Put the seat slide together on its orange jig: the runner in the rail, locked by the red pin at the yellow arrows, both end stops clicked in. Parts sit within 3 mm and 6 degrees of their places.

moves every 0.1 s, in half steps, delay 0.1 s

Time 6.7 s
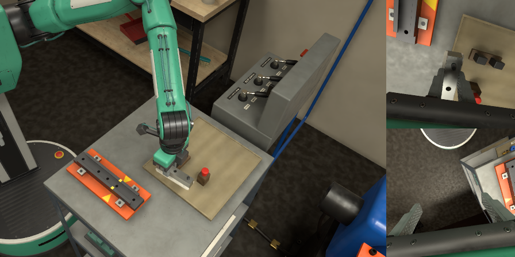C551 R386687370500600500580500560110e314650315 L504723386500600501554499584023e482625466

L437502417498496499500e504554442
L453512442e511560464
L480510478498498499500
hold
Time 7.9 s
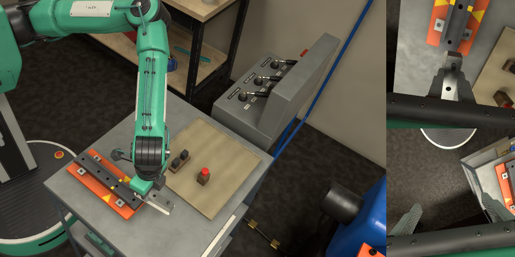C551 R386687370500600500580500560110e314650315 L491726369500600500550500586023e483635455

hold
hold
L501496504 B500500499
L502496511500498500500 B500500497
L508494520500496500500 B500500493
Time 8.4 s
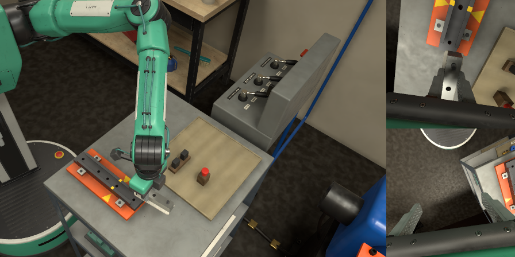C551 R386687370500600500580500560110e314650315 L491726369500600499550500586023e483635456

L512494526501496498500 B500500489
L514494531501494498500 B500500486
L519494537500494500500 B500500483
L523494542500494500500 B500500481
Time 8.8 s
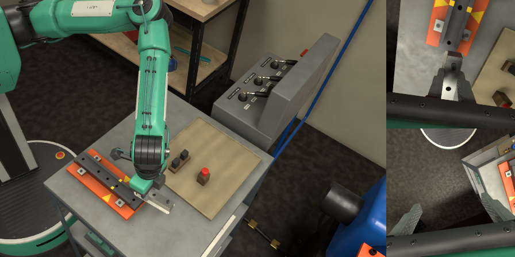C551 R382687369500600500582500557110e309650316 L491725369500600500550500587023e484634456

L523496547500492500500 B500500480
L525494548499492497500 B500500479
L525494548499492497500 B500500479
L522494544500492500500 B500500479
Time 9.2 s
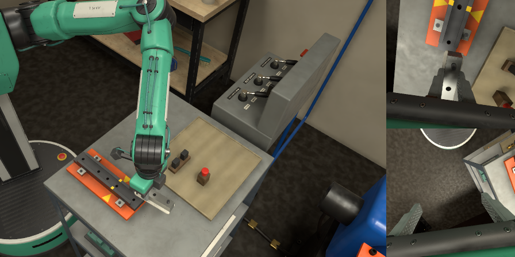C551 R376687366500600500585500552110e300650317 L491725369501600499551500586023e486634456

L521496542500492500500 B500500481
L519496537500492500500 B500500483
L516494531500494500500 B500500486
L510494525501496498500 B500500489
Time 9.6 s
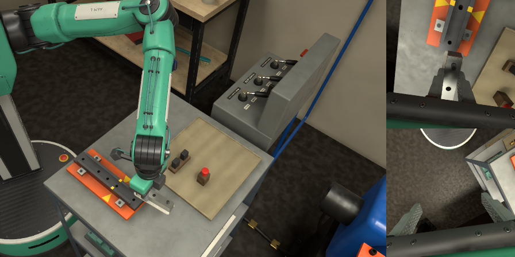C551 R371687363500600500588500547110e292650320 L491725369500600499550501586023e488634456

L506496517 B500500492
hold
L499494502
hold
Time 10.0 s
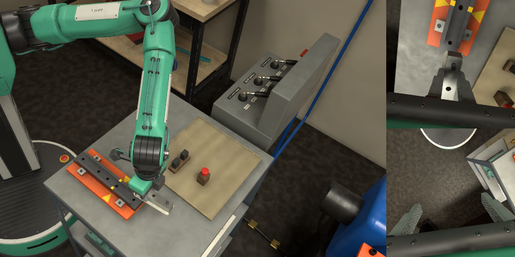C551 R369687363500600500589500545110e288650321 L491726369501600500551500586023e489634455

hold
hold
L495502496
L495512492
L493522489500498500500
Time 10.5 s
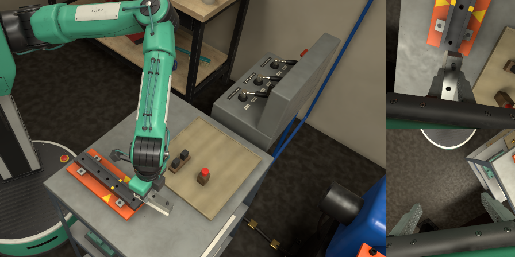C551 R369686363500600500589500545110e288650321 L491727368501600500551500586023e489634454

L494528487
L493522491
L495514496
hold
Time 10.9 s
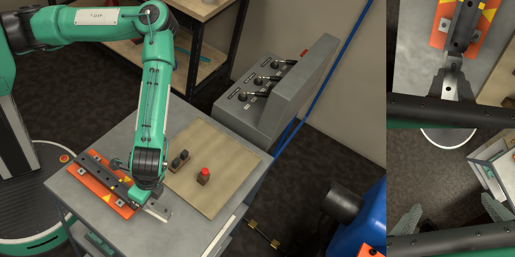C551 R369687363500600500589500545110e288650321 L490733366500600500550500587023e488636450

L497496501
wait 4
L496494501
hold
hold
hold
L497504501
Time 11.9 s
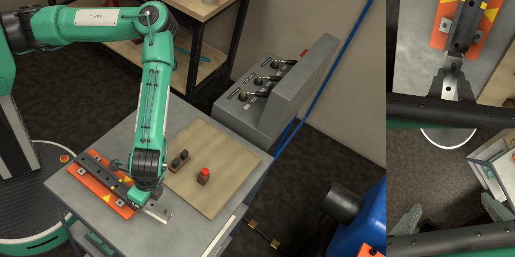C551 R369687363500600500589500545110e288650321 L490733365500600500550500587023e488637449

L497512501500498500500
L497514501
L497512501
L492506504
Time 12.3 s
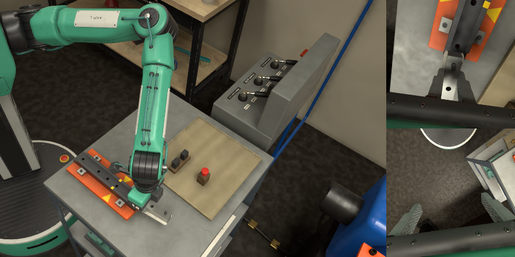C551 R369687363500600500589500545110e288650321 L490736365500600500549500587023e489638448

L488498509
L492494510
L499496508
L497496503500506500500
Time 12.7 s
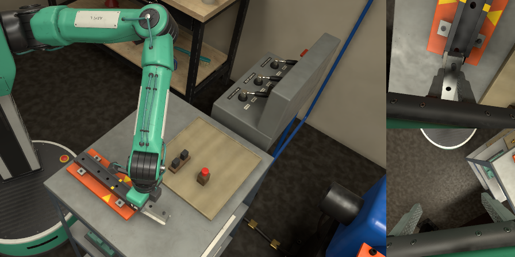C551 R369687363500600500589500545110e288650321 L489738366500600500549500587023e489638449

L492496499500512500500
L487496500501518498500
L485494499499520497500
L487494500498512499500
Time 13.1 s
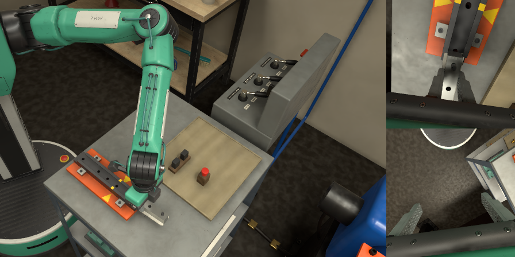C551 R369687363500600500589500545110e288650321 L488738367500600500556500583023e489638449

hold
L496494499500500500500
hold
L496494501
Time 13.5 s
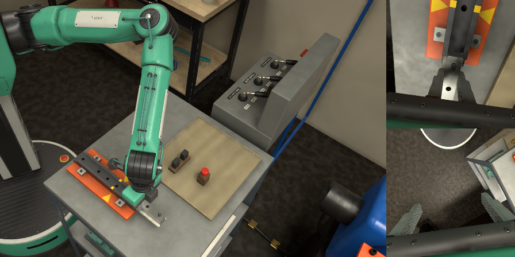C551 R369687363500600500589500545110e288650321 L487738367500600500561500579023e489638449

L486496508
L472496519
L453494534
L436492547
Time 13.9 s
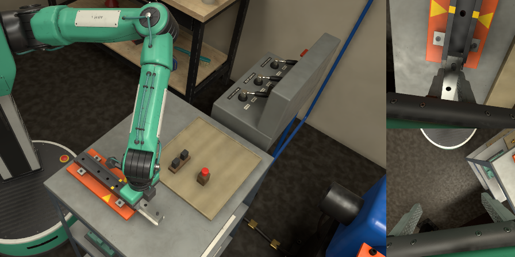C551 R369687363500600500589500545110e288650321 L484738368500600500561500579023e489638450

L428492552
L428492552e504492525
L434492546
L444494541
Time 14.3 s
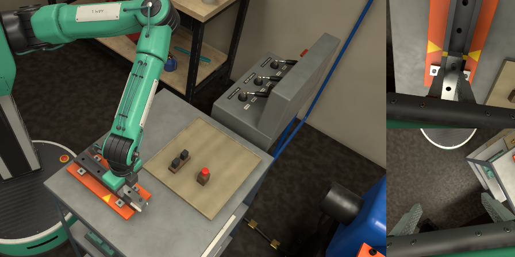C551 R369686363500600500589500545110e288650321 L471738379501600500561500579023e489634456

L459494530
L473494520
hold
L495494502
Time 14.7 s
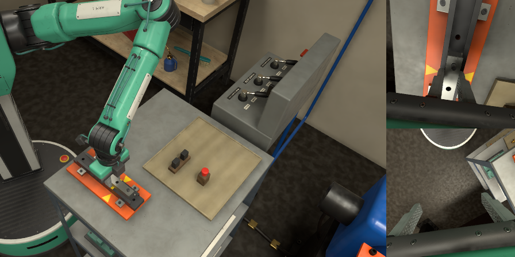C551 R369686363500600500589500545110e288650321 L462738386500600500561500579023e490633460

hold
hold
L495494502
L494494504
L494494504
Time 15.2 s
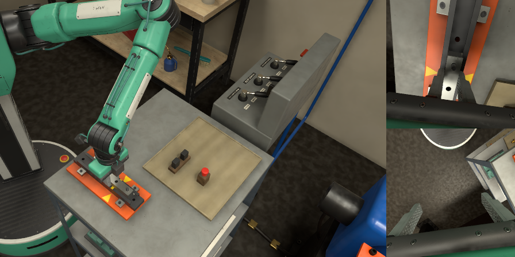C551 R369687363500600500589500545110e288650321 L462738386500600500561500579023e490633460

hold
hold
hold
L497496501500500500521
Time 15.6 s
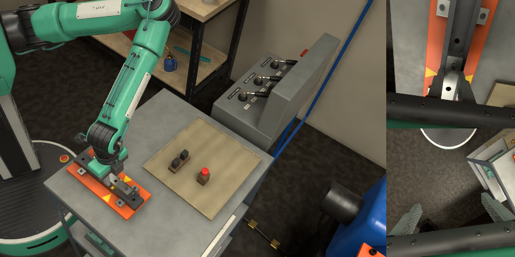C551 R369687363500600500589500545110e288650321 L461738386500600500561500579023e490633460

hold
L497498501
hold
L497488501
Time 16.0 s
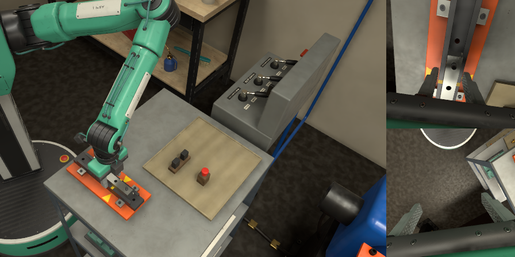C551 R369686363500600500589500545110e288650321 L461738386500600500561500579044e490633460

L497466503
L503444503
L517428506
L543434510500500500505
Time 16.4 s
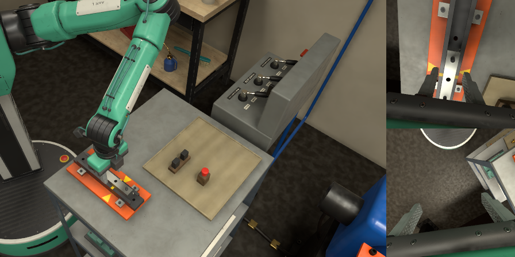C551 R369687363500600500589500545110e288650321 L462729387500600500561500579044e489630463

L576458513
L597480514e511524545
L603494516e512530536
L601500516e509526527
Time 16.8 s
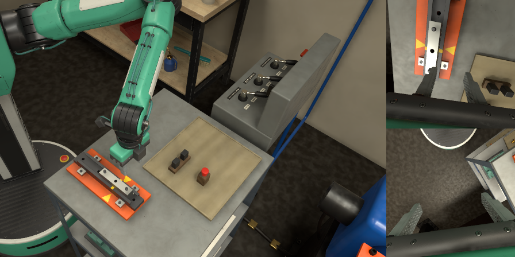C551 R369687363500600500589500545110e288650321 L480721389499600499561501579049e490632475

L598500517
L596498516501500498503
L596496516
L599496515501500498505
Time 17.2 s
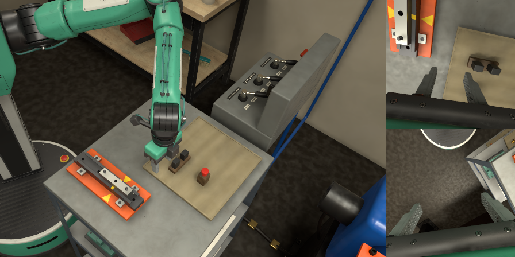C551 R369686363500600500589500545110e288650321 L502721393499600500561501579049e492637481

L601496516
L595496514499500497506
L585496512
L567496510
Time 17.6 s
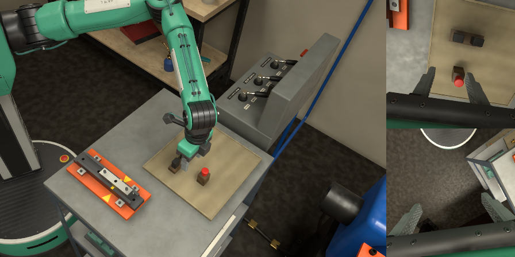C551 R369687363500600500589500545110e288650321 L524721396499600499561501579055e493639481

L543496505
L523496502
hold
hold
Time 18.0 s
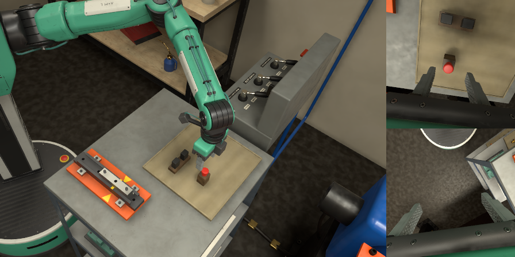C551 R369687363500600500589500545110e288650321 L533721397500600499561501579055e493640478

hold
hold
L497512497500500500492
L498528493500500500487
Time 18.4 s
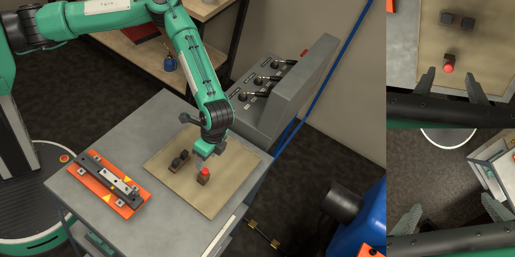C551 R369686363500600500589500545110e288650321 L533721397500600499561500579055e493640478

L499546491e502506467
L500554494e501506462
L499546497e499506468
L496528499e498504476
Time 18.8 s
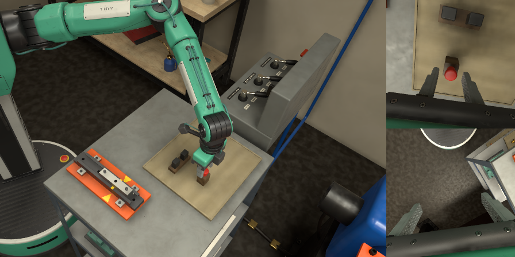C551 R369687363500600500589500545110e288650321 L533732395500600500561500579042e494641473

L497510501
hold
hold
L496496501500500500460
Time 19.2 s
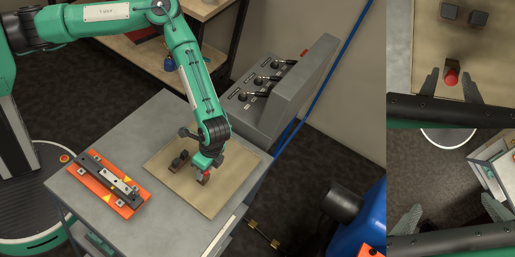C551 R369686363500600500589500545110e288651321 L533735395500600499561500579042e493642471

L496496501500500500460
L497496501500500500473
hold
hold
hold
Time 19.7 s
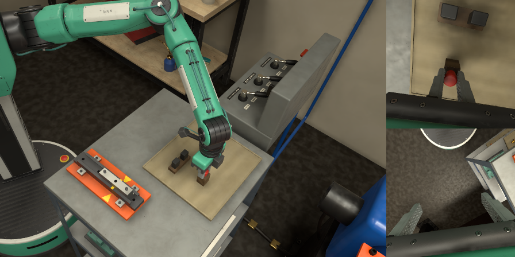C551 R369687363500600500589500545110e288651321 L533735395499600499561501579022e493642471

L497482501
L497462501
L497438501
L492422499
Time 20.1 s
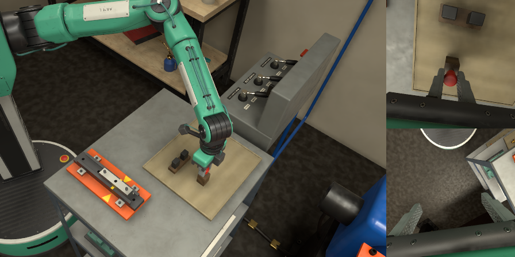C551 R369687363500600500589500545110e288651321 L533730395500600499561501579023e493640472

L462426493
L428444486
L406468485
L394488487
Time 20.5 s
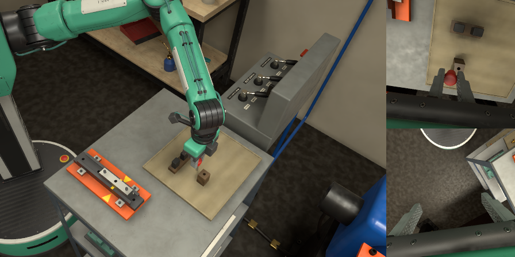C551 R369686363500600500589500545110e288651321 L523716393500600499561501579022e491634476

L393498484
L392498480
L389498478
L386498480500500500500
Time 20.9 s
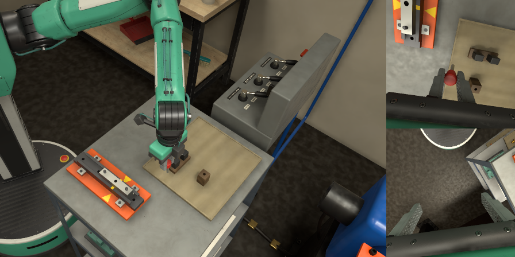C551 R369687363500600500589500545110e288651321 L500716388500600500561500579022e489629476

L388496480
L392496480
L402498483
L414500484
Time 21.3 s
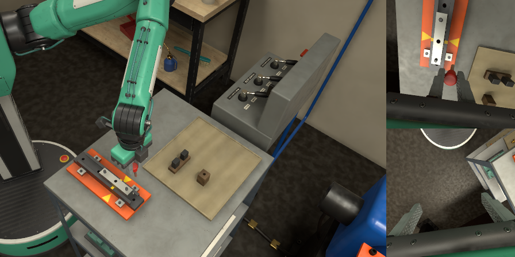C551 R369687363500600500589500545110e288651321 L476716384501600500561500579022e486622469

L440502489
L467504497
L487502502
hold
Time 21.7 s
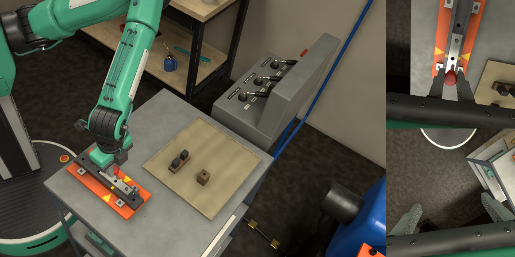C551 R369687363500600500589500545110e288651321 L466717381500600500561500579022e483619463

hold
hold
L496498501497500501500
L494500504496500505500
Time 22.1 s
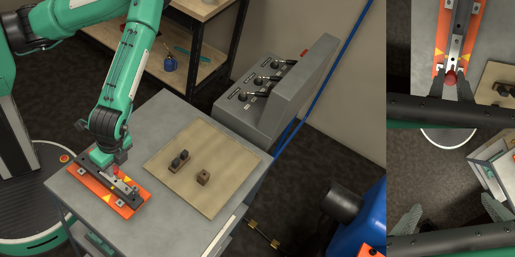C551 R369686363500600500589500545110e288651321 L466717382500600500561500579022e483619463

L493502506493500508500
L494504504490500509500
L494502504492500505500
L495500502494500504500
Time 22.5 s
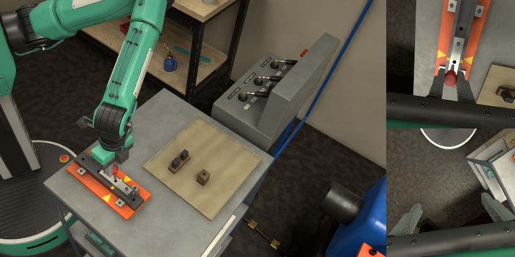C551 R369686363500600500589500545110e288651321 L465718382494600494561508579022e485622467

hold
L496498501
hold
hold
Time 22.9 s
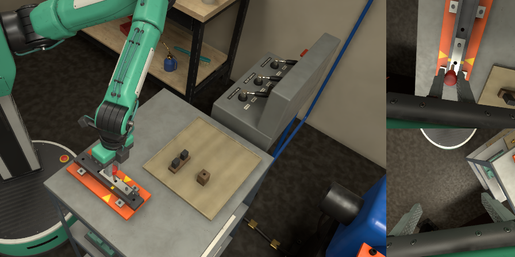C551 R369687363500600500589500545110e288651321 L464718382493599492561511579022e486623469

L499502504
L500506506
L500506506
L498504506
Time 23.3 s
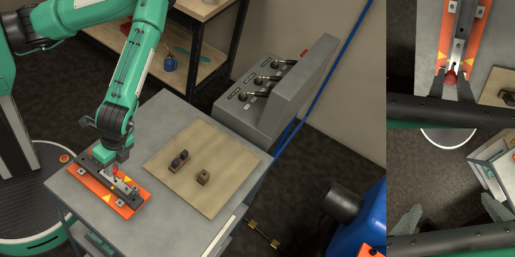C551 R369687363500600500589500545110e288651321 L464719383493599492561511579022e486623469

hold
hold
hold
L499506502
L499512504
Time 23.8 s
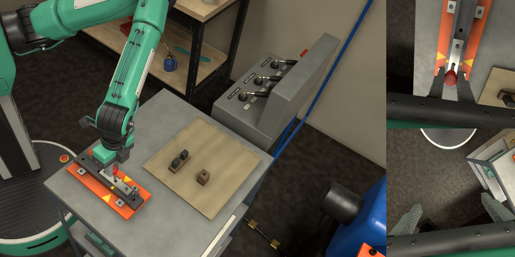C551 R369687363500600500589500545110e288651321 L464720383493599492561511579022e486623469

L499514504
L499514504
hold
hold
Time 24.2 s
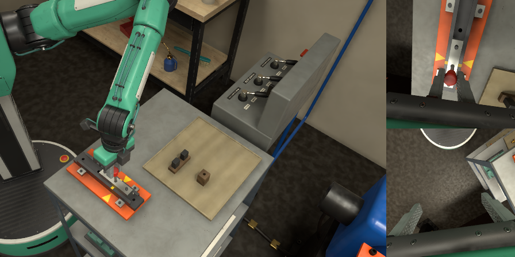C551 R369687363500600500589500545110e288651321 L465723384493599492561511579022e487625469

L497498501
hold
L497500501
L500508500
L502516501e507512488
L500520500e507514486
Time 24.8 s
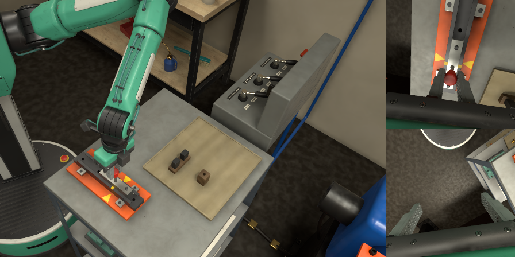C551 R369686363500600500589500545110e288651321 L465725384493599492561511579022e487625468

L500520500
L500518500
L499518502
L499518504
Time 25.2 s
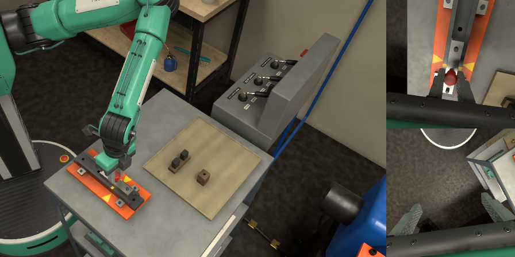C551 R369687363500600500589500545110e288650321 L465729383493599492561511579022e488627466

L499516504
L499510504
hold
hold
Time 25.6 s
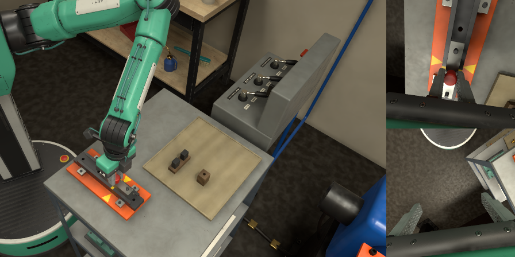C551 R369686363500600500589500545110e288650321 L465732383493599491561511579022e489628465

L499502504503500499500
hold
L499502504503500499514
hold
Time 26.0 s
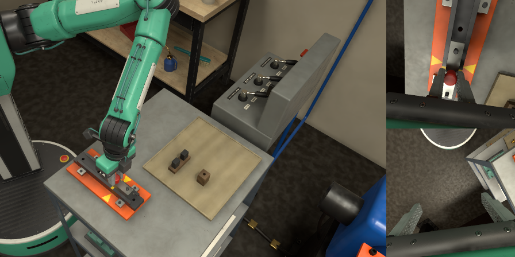C551 R369687363500600500589500545110e288650321 L465732383493599492561511579022e489628465

hold
L497498501500500500500
L496496501
L496490499
L496482499
